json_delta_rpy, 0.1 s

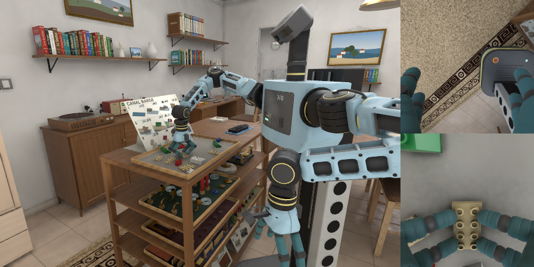R 423 -309 7, 0 0 -100, -92 -40 0, 20, tips 18 -18 108, 19 18 108, -19 18 108, -19 -18 108. L 283 343 -1, 0 0 -100, 0 -100 0, 112, tips 19 66 131, 19 -66 131, -19 -66 131, -19 66 131. Base. Camera 544 734 421, -19 -94 -27, -98 20 -2

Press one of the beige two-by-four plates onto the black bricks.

{"right": {"grip": 0.05}}
